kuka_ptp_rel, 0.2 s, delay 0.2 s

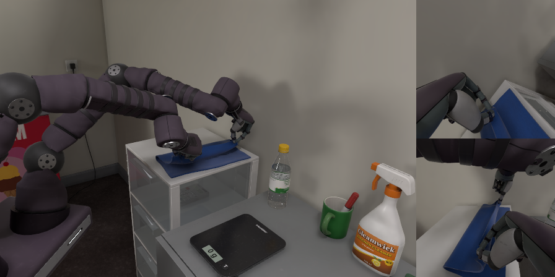R joints -49 46 -2 79 41 30 -11, 452 363 61, -45 52 -72, 75 66 0, 0, tips 17 35 139, 15 47 139, 7 37 66, -9 36 58, -23 35 52. L joints 44 32 49 88 -89 73 61, 637 515 65, -24 27 -93, -75 -66 0, 0, tips 16 -34 139, 16 -49 139, 7 -37 66, -9 -36 57, -23 -35 52. Torso joints 382. Camera 705 -570 509, -15 91 -38, 99 17 2

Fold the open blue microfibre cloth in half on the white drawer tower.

R: PTP_REL {A1 1.76, A2 0.37, A3 1.20, A4 0.36, A5 1.00, A6 -0.34, A7 -1.92}
R: SET_thumb({thumb_x -1.0, thumb_y -7.6, thumb_z 5.0})
R: SET_index({index_x -1.7, index_y 6.5, index_z 6.2})
R: SET_middle({middle_x 0.1, middle_y -1.2, middle_z 1.9})
R: SET_ring({ring_x 0.0, ring_y -1.1, ring_z 2.0})
R: SET_little({little_x 0.5, little_y -0.7, little_z 1.6})
L: PTP_REL {A1 -1.34, A2 1.28, A3 -0.80, A4 -0.72, A5 -0.72, A6 1.10, A7 0.43}
L: SET_thumb({thumb_x -0.7, thumb_y 7.9, thumb_z 5.1})
L: SET_index({index_x -1.5, index_y -7.1, index_z 5.6})
L: SET_middle({middle_x 0.1, middle_y 0.2, middle_z 1.9})
L: SET_ring({ring_x 0.0, ring_y 1.0, ring_z 2.1})
L: SET_little({little_x 0.8, little_y 0.5, little_z 1.6})
